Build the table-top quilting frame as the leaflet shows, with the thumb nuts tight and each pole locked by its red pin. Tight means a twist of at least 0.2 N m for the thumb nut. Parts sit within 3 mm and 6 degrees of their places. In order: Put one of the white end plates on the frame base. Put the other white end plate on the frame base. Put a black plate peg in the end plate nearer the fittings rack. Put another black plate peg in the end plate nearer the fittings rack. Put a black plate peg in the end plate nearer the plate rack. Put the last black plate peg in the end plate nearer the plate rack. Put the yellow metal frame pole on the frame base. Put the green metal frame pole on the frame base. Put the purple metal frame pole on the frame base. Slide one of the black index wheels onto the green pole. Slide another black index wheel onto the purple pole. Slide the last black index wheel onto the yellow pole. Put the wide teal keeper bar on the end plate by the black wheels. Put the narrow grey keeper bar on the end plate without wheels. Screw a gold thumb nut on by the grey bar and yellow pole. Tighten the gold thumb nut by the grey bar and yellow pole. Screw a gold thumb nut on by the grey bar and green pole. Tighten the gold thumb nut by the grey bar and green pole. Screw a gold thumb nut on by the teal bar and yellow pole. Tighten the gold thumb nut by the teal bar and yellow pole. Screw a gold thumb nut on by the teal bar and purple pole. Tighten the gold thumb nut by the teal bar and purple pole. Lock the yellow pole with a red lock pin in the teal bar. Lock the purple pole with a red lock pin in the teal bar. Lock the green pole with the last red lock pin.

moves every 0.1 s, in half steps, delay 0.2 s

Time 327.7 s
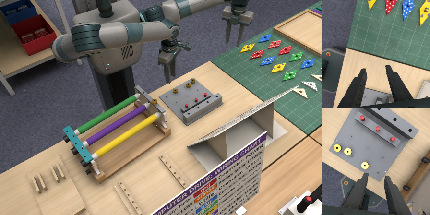C549 R498727489500600500452500412038e430633444 L575712531500600500586500448045e580683605

R508520531500452500500
R509526527500452500500
R509530520499452498500
R510538514501452498500e528536497
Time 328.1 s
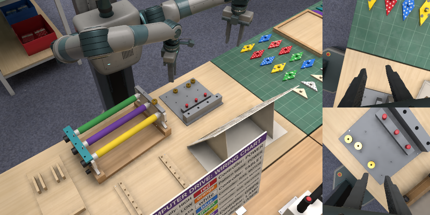C549 R499730494500600500478500402038e435638445 L575712531500600500586500448045e580683605

R509540510501454498500
R506540507500460500500
R503540505500466500500
R503542503500476500500
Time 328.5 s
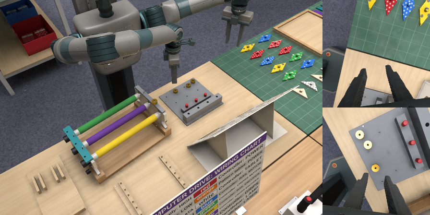C549 R502736497500600500506500400038e439644444 L575712531500600500586500448045e580683605

R501542502500484500500
R500538500
R498530501499496498500
R498518501
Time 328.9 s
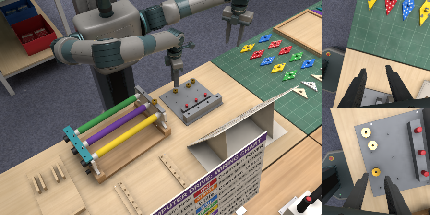C549 R503743498500600500522500402038e443649444 L575712531500600500586500448045e580683605

hold
R498500501500500500500
hold
R498498501
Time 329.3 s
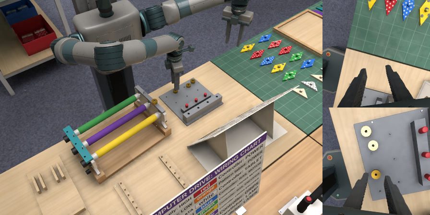C549 R503748498500600500524500403038e444651443 L575712531500600500586500448045e580683605

hold
hold
R496512501500502500503
R496524501500504500500
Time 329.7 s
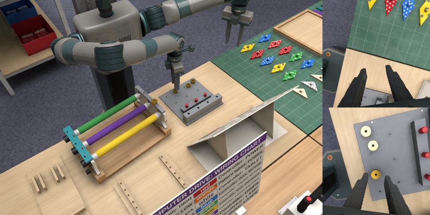C549 R503748498500600500524500403038e444651443 L575712531500600500586500448045e580683605

R494536502500504500495
R494538500500504500494
R494536502
R494532502
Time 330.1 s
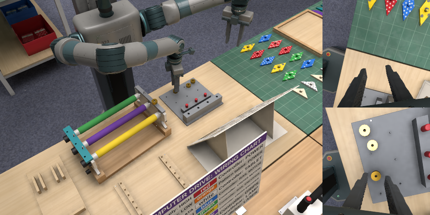C549 R503752498500600500522500402035e445653443 L575712531500600500586500448045e580683605

R496526501
R496522501
R498514501
R498506501499500498503
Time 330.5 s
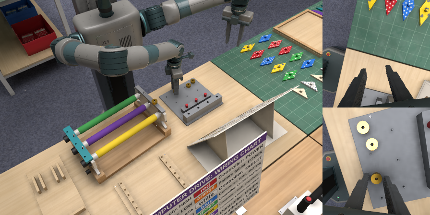C549 R502757498499600500521500402035e446656443 L575712531500600500586500448045e580683605

hold
R496498501499500498496
hold
hold
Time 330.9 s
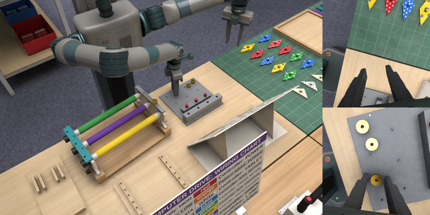C549 R502759498500600500521500402038e447657443 L575712531500600500586500448045e580683605

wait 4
R498498501
hold
hold
R498498501500500500466
hold
hold
hold
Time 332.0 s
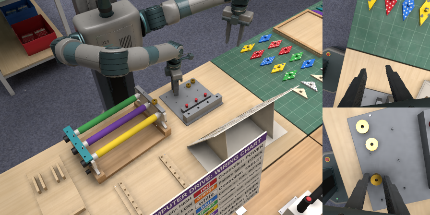C549 R502759498500600500521500402026e446657443 L575712531500600500586500448045e580683605

hold
R498498501
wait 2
R498488501
R498478501
R498468501500498500500
R498466501500494500500
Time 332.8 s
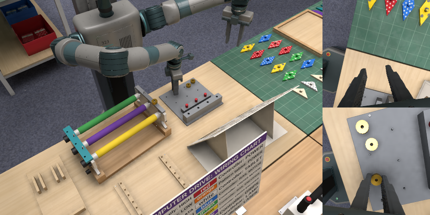C549 R502759498500600500521500402023e446657443 L575712531500600500586500448045e580683605

R496464499500488500500
R495464497500482500500
R493460496500472500500
R492458494500462500500
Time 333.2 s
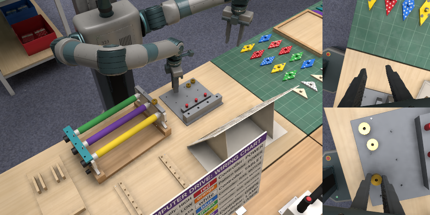C549 R502753498500600500524500403023e445655442 L575712531500600500586500448045e580683605

R492456494500456500500
R490456494500454500500
R489456497500452500500
R489456497500452500500
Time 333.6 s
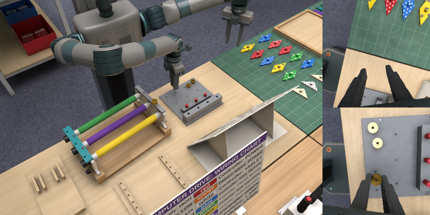C549 R501747497500600500542500409023e442653441 L575712531500600500586500448045e580683605

R491456496500452500500
R492456494500452500500
R493458496500452500500
R491458496498452501500
